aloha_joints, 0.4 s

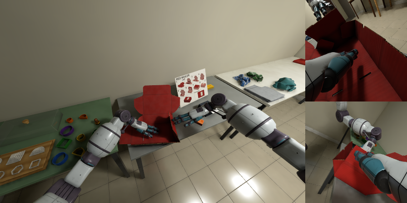R joints 48 54 -40 94 103 -75 -73, 600 -275 888, -1 14 -99, -6 99 14, 35, tips 72 128 92, 38 177 119, 6 189 125. L joints 33 23 -26 97 59 -81 -56, 587 83 771, 2 1 -100, -10 100 1, 35, tips 72 -128 91, 38 -178 119, 6 -190 125. Torso joints 532. Base. Head 0 42. Camera 156 0 1515, 74 0 -67, 0 -100 0
[0.569, 0.408, -0.461, 1.701, 1.023, -1.415, -0.978, 0.30, 0.072, -0.128, 0.091, 0.038, -0.178, 0.119, 0.006, -0.190, 0.125, 0.834, 0.939, -0.704, 1.641, 1.793, -1.301, -1.275, 0.29, 0.072, 0.128, 0.092, 0.038, 0.177, 0.119, 0.006, 0.189, 0.125, 0.532, 0.000, 0.000, 0.000, -0.002, 0.735]

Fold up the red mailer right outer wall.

[0.587, 0.406, -0.489, 1.693, 0.979, -1.441, -0.948, 0.17, 0.072, -0.128, 0.092, 0.037, -0.178, 0.119, 0.006, -0.177, 0.138, 0.834, 0.959, -0.687, 1.613, 1.814, -1.328, -1.312, 0.29, 0.072, 0.128, 0.092, 0.038, 0.177, 0.119, 0.007, 0.188, 0.127, 0.531, 0.000, 0.000, 0.000, -0.002, 0.735]
